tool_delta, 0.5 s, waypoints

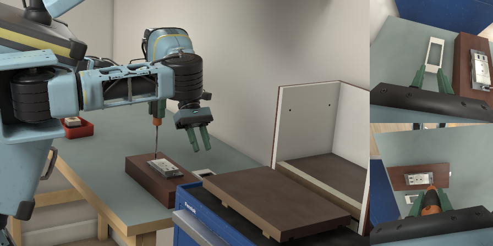R -54 518 1695, 1 100 1, -63 0 78, 33. L 85 643 1762, 31 77 -56, -87 0 -49, 30. Base. Camera 728, 2 31 95, 100 -5 0

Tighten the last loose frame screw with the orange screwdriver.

R500499507499501472467 L500500500
